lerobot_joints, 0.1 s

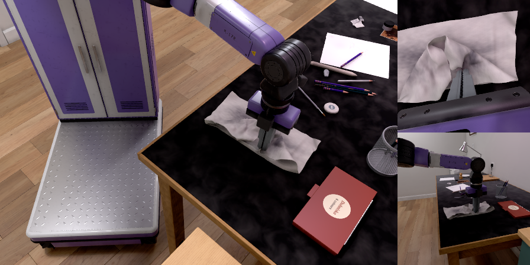R joints 63 -69 -86 74 -71 -81 80, 404 583 765, -1 0 -100, 62 78 0, 2. Torso joints 408. Camera 920 382 1436, -64 4 -77, 5 100 1
{"j1.pos": 62.7, "j2.pos": -69.4, "j3.pos": -86.4, "j4.pos": 73.8, "j5.pos": -70.5, "j6.pos": -81.3, "j7.pos": 79.9, "grip.pos": 2, "t1.pos": 408.3}

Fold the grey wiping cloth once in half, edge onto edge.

{"j1.pos": 62.4, "j2.pos": -69.6, "j3.pos": -87.0, "j4.pos": 74.0, "j5.pos": -70.9, "j6.pos": -81.7, "j7.pos": 77.7, "grip.pos": 2, "t1.pos": 408.1}
